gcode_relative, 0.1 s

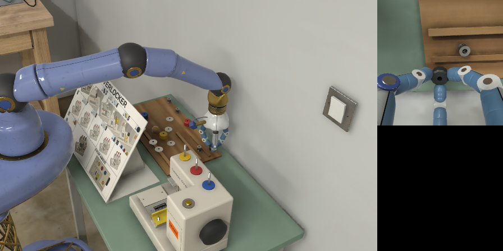R 623 -255 47, 0 0 -100, 71 70 0, 20, tips 0 -20 146, 17 10 146, -12 7 146. Base. Camera -289 -1026 1037, 57 56 -61, 72 -69 4

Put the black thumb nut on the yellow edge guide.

G91 G1 X-0.4 Y0.2 Z2.8 A0.0 B0.0 C0.0 S5.0
